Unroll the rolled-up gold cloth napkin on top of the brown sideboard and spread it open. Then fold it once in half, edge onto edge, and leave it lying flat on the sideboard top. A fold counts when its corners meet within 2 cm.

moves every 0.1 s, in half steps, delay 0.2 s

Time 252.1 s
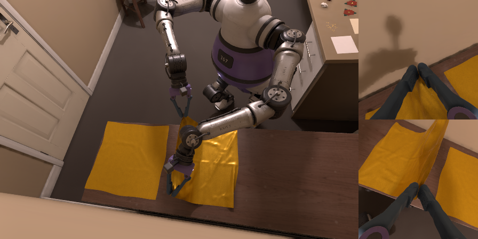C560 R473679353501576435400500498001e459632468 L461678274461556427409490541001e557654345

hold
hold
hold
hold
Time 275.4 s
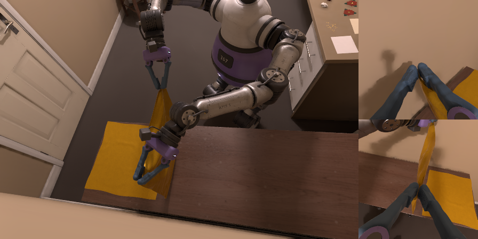C560 R461630354501562421401514510001e461619474 L448628276438527426424500564001e551638351

hold
hold
hold
hold
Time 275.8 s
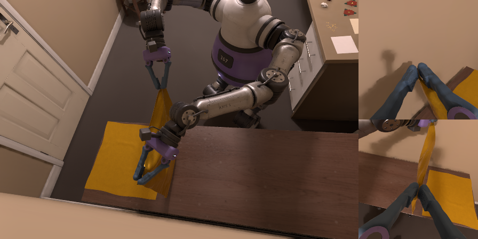C560 R461630354501562421401514510001e461619474 L448628276438527426424500564001e551638351

hold
hold
hold
hold
hold
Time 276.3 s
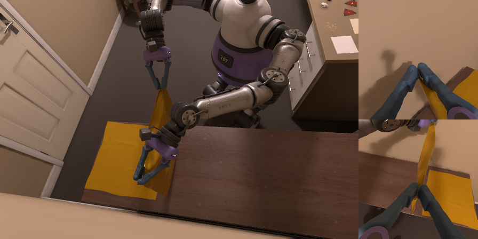C560 R461630354501562421401514510001e461619474 L448628276438527426424500564001e551638351

hold
hold
hold
hold
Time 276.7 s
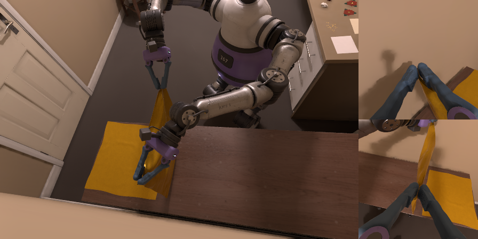C560 R461630354501562421401514510001e461619474 L448628276438527426424500564001e551638351

hold
hold
hold
hold
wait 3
